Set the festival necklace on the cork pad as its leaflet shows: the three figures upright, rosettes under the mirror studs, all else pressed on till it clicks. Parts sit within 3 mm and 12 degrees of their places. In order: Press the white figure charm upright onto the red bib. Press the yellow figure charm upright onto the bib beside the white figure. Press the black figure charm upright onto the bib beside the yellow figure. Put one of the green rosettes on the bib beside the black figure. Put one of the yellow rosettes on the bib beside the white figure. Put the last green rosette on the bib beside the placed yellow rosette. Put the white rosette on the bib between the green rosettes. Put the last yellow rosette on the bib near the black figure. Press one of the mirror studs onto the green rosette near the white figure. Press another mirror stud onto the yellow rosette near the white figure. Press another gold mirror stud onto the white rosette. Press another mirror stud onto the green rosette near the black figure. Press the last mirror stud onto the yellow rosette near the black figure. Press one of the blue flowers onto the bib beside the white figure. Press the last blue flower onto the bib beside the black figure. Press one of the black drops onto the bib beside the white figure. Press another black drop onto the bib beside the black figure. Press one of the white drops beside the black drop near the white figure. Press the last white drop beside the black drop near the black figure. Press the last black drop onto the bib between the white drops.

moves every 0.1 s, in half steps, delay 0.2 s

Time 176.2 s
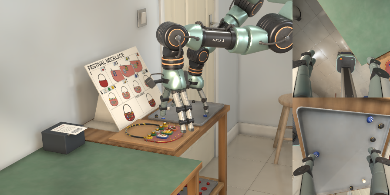C517 R544664754485599506409484539126t500425646i512574647m488574647e611558777 L518614576500600500459500591126t500575645i512426647m488426647e594560599

R530498490498448492500t500510499i500490499m500490499
R535498488499434490500t500507499i500490499m500490499
R537500486501428490500t500506500i500489500m500489500
R539500482501424490500t500506500i500488500m500488500
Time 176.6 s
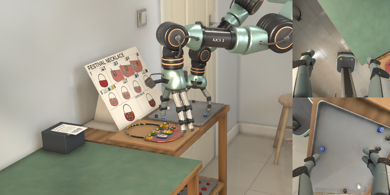C517 R549664753489599501401489510105t500438646i512560647m488560647e611556779 L518614576500600500459500591126t500575645i512426647m488426647e594560599

R539500482501426490500t500506500i500488498m500488498
R535506486504432492500t500507500i500488495m500488495
R531512488504438494500t500508500i500487489m500487489
R525514489504452494500t500509500i500487486m500487486
